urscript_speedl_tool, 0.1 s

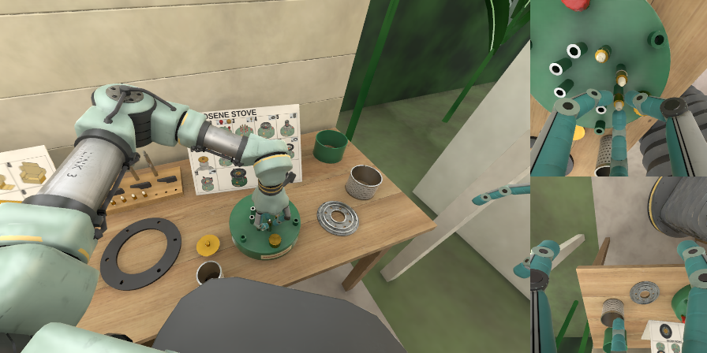R 461 342 186, 0 100 0, -98 0 21, 142, tips 0 -82 147, 71 41 147, -71 41 147. L 12 535 337, 0 100 0, 98 0 -21, 18, tips 0 17 147, 15 -8 147, -15 -8 146. Base. Camera 640, 0 72 69, 100 0 0

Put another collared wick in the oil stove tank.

speedl(in_tool([0.000, 0.000, 0.000, 0.00, 0.00, 0.00]), a=5) # right
rq_move(0) # right
set_thumb([0.000, 0.000, 0.000]) # right
set_index([0.000, 0.000, 0.000]) # right
set_middle([0.000, 0.000, 0.000]) # right
speedl(in_tool([0.006, -0.021, -0.132, 0.01, 0.00, -0.08]), a=5) # left
rq_move(216) # left
set_thumb([0.000, 0.000, 0.000]) # left
set_index([0.000, 0.000, 0.000]) # left
set_middle([0.000, 0.000, 0.000]) # left
set_base([0.000, 0.000, 0.00])
